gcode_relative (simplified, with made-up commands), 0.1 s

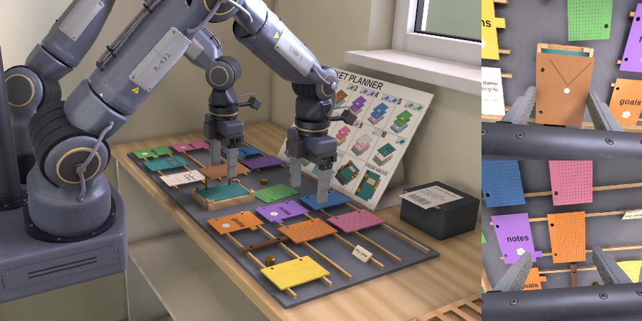R 525 -230 110, 0 0 -100, 1 -100 0, 83. L 445 1 92, -1 0 -100, 1 -100 0, 69. Base. Camera -88 -1059 552, 45 82 -35, 88 -48 1

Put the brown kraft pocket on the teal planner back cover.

T2 G91 G1 X-1.5 Y0.3 Z-0.4 A0.0 B0.0 C0.0 S61.0
